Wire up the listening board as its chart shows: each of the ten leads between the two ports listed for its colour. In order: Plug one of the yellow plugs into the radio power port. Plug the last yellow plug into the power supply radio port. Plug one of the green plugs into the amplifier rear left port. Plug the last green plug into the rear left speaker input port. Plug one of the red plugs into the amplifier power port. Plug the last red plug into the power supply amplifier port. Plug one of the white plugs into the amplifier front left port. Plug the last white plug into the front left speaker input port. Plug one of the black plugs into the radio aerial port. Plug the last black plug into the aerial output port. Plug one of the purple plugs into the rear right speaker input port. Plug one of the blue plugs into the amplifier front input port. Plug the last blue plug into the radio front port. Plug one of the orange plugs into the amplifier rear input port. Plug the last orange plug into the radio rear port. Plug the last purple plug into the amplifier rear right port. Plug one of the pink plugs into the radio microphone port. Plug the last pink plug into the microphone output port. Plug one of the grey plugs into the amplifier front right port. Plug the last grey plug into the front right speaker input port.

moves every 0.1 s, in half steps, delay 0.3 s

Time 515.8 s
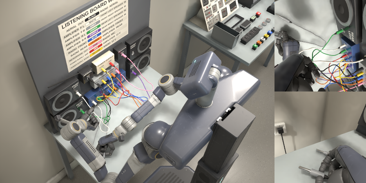C553 R465894433489585449401494510001t518535605i519557607m507544563r490542556l478541551e550828507 L453828460545505589507400502013t517473606i517433608m506456574r490460566l478461560e481839369

R594488541490534487500t502513493i503487492e600542510
R590492548490534487500t502515491i503485490e601534506
R587496554490532485500t502515492e599524506
R584498558488532485500t502517491i504483490e594510509
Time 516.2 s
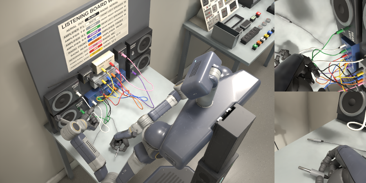C553 R485889439483583447406503535001t518535605i520557608m507545563r490543556l478542551e573843511 L453828460545505589507400502013t517473606i517433608m506456574r490460566l478461560e481839369

R582500561488532485500e586496516
R582500563490532485500e579482523
R582500565490532485500
R581502567490532485500
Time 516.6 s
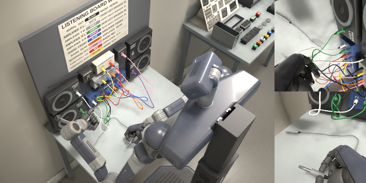C553 R502887451476580445419514557001t518535606i518557608m507545563r490543556l478542551e595849513 L453828460545505589507400502013t517473606i517433608m506456574r490460566l478461560e480839369

R581502567490532483500
R580500565490532483500
R580500565490532483500
R580498565490532485500e574446515
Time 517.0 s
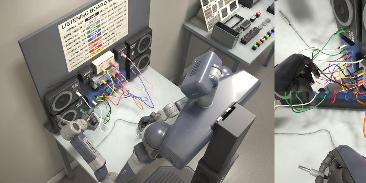C553 R518886466469579446438526574001t518535606i518556608m507545563r490543556l478542551e613844518 L453828460545505589507400502013t517473606i517433608m506456574r490460566l478461560e481839369

R580496565488534485500
R580496565488534487500
R578494565487532491500
R578492565484532498500t502515491i504485489m500500499
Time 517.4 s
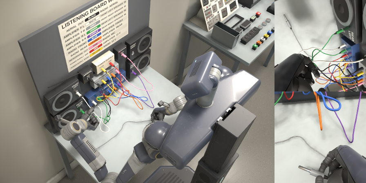C553 R534885481464578449461537584001t518535606i518556608m507545563r490543556l478542551e630834521 L453828460545505589507400502013t517473606i517433608m506456574r490460566l478461560e481839369

R578490565484532502500t501511495i502489493l500501499
R576488563484532504500t501507497i502492495e579402466
R572486566483532506500e559396471
R571486570483534506500e544394477
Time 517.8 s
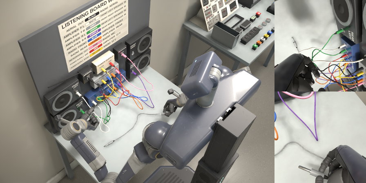C553 R552883498453573451487549586001t518535606i518556608m507545562r490543556l478542551e655814515 L453828460545505589507400502013t517473606i517433608m506456574r490460566l478461560e481839369

R553482574483534506500
R528474579485532506500
R486470570485532506500
R441474547485532506500e473522540
